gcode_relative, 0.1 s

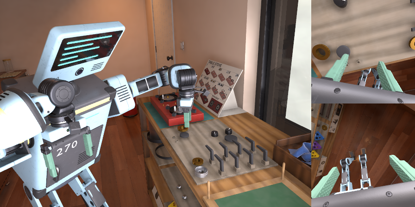R 352 -175 1110, 0 0 -100, 0 -100 0, 110. L 405 386 1021, 0 0 -100, 39 -92 0, 63. Base. Camera 929 -491 1479, -59 74 -33, 79 60 -8

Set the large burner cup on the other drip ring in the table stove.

T2 G91 G1 X13.1 Y-15.2 Z-1.3 A0.3 B0.3 C-2.0 S63.0
